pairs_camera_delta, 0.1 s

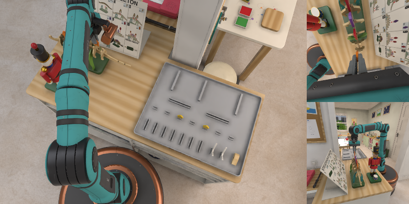R -256 -272 1051, 0 35 94, 38 -87 33, 5. Base. Camera 1146, 1 -34 -94

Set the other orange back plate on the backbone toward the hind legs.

position x=-20 y=-10 z=+13 rotation rx=+0.2 ry=-0.4 rz=+0.1 grip=-5 | base forward=+0 left=+0 turn_left=+0.0
